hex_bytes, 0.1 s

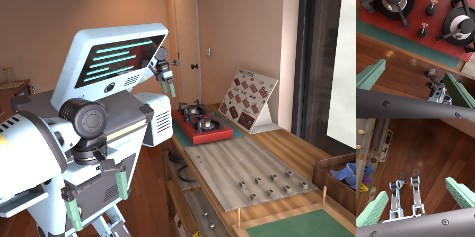R -195 370 502, 0 100 0, -63 0 -78, 110. L -76 353 1413, 14 99 6, 38 0 -92, 110. Base. Camera 1479, -3 33 94, 100 8 0

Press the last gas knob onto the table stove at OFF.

done
